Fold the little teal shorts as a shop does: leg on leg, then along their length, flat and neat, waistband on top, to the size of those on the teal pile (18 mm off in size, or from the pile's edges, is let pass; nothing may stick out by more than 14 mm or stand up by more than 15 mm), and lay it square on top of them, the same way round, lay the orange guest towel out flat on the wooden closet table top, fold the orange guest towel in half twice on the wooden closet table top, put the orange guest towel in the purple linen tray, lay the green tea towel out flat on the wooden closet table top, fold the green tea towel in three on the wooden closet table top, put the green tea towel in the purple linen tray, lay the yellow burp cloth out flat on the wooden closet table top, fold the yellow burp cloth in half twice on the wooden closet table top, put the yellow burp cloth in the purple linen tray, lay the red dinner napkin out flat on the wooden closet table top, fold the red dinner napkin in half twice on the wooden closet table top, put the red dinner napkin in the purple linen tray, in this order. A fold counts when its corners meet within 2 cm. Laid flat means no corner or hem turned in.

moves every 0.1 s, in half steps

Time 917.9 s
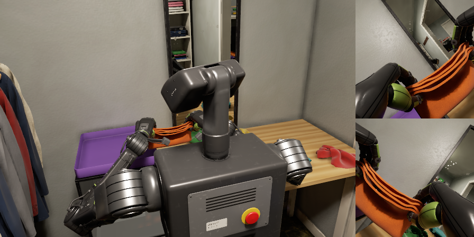C523 R498631527458567561462426555009t517536624i521561626m504559626r488553621l473554609e593653464 L458630517507567574494574433011t516467625i521440626m504443626r487448622l473446609e408655417

Rm500498499 B540553507
Rt499503499 B538550507
B535546507
Rt499503499i500496499 B531541506
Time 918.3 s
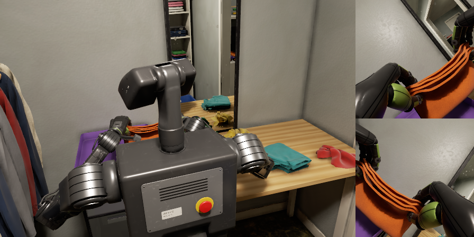C523 R474631535457567561461426554010t517535625i521560626m503559626r488553621l473554609e573653473 L435630524506567574496575433011t516467625i521440626m504443626r487448622l473446609e389655423

Rt499503499 B527535504
B521527503
Rt498502500 B515519503
B509511502
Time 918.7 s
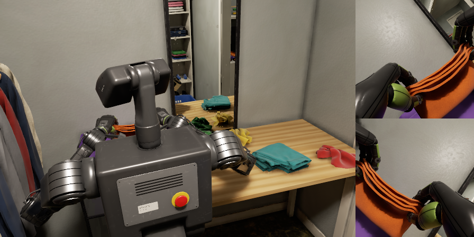C523 R460631540456567560460426554010t516534625i521560626m503559625r488553621l473554609e558653480 L421630529505567574496574433011t516467625i521440626m504443626r487448622l473446609e374655428

Rt499504499
Rt499504499r500499500
hold
hold
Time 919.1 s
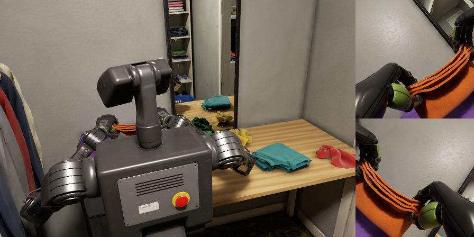C523 R461630540456567560461425554010t516534625i521560626m503558625r488552621l473554609e557653480 L422630529505567574496575434011t516467625i521440626m504443626r487448622l473446609e373655428

Rt499503499
hold
hold
hold
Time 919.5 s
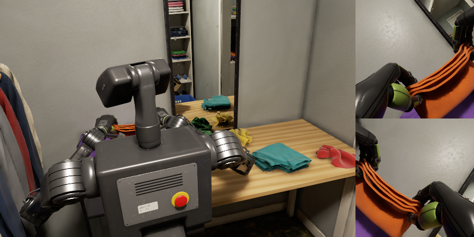C523 R460631540456567560460426554010t516534625i521560626m503558625r488552621l473554609e557653480 L421630529505567574496574433011t516467625i521440626m504443626r487448622l473446609e373655428

hold
hold
hold
R486498505 L486498508
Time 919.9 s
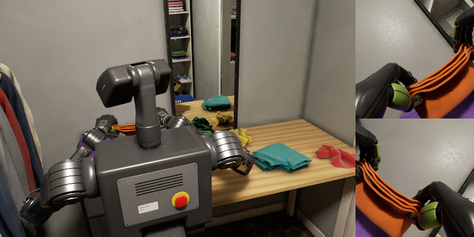C523 R460631540456567560461425554010t516533625i521560626m503558625r488552621l473554609e557653480 L421630529505567574496574433011t516467625i521440626m504443626r487448622l473446609e373655428

R472500516500502500500 L471498518500502500500
R456500525 L457500529
R449502532500504500500 L449504535500504500500
R449502535 L447506539
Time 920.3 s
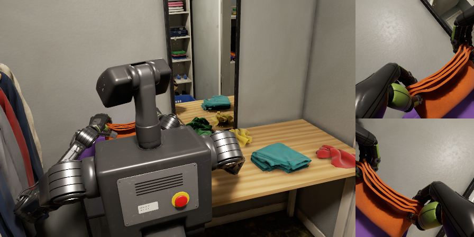C523 R451631546457567561462426555010t516533625i521560626m503558625r488552621l473554609e547654484 L411631536506567574495574433011t516467625i521440626m504443626r487448622l473446609e369652427

R450504534500504500500 L450506539501504502500
R456504535 L454506539
R459506535501504502500 L457506539500504500500
R464506536 L461508538
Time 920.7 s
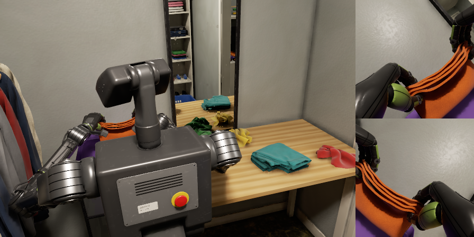C523 R441633555459567562463426556010t516533625i521560626m503558625r488552621l473554609e535654486 L401633545508567574492574433011t516467625i521440626m504443626r487448622l473446609e366646428

R467506536500504500500 L464508539500504500500
R474508536 L472508540
R480508537502504499500e473486510 L476508542503502500500
R486510542 L485510543
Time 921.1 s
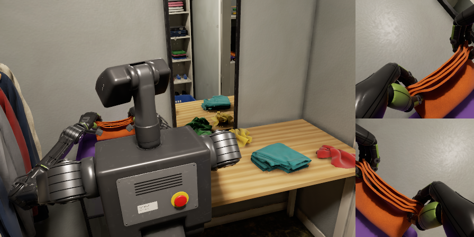C523 R435635563461567563464426557010t516533625i521560626m503558625r488552621l473554609e527652488 L395636555510567574491575434011t516467625i521440626m504443626r487448622l473446609e365641432

R488508548501500502500 L487510547
R491514551 L489512550
R495516554 L493514552500500500500
R496516552 L495516551
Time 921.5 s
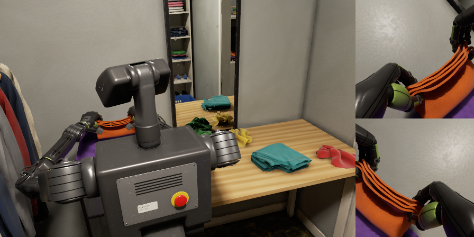C523 R432639575460567563464426557010t516533625i521560626m503558625r488552621l473554609e523648490 L392639566510567574491574434011t516467625i521440626m504443626r487448622l473446609e368637440

R497514550 L494518549
R496518542 L495520541
R496520532 L495520534
R500522520 L497520520
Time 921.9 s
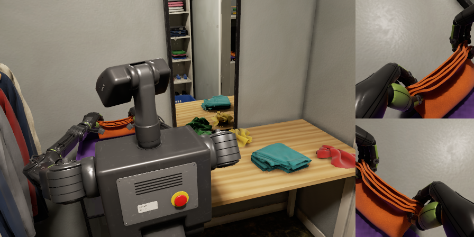C523 R431644584460567563464426557010t516533625i521560626m503558625r488552621l473554609e518645492 L391644575510567574491574434011t516467625i521440626m504443626r487448622l473446609e372631448

R500522510500500500500 L500518507498500501500
R503524500497502500500 L503520498
R505526494496502498500 L504522492496500501500
R505528489496500498500 L505526486494500502500
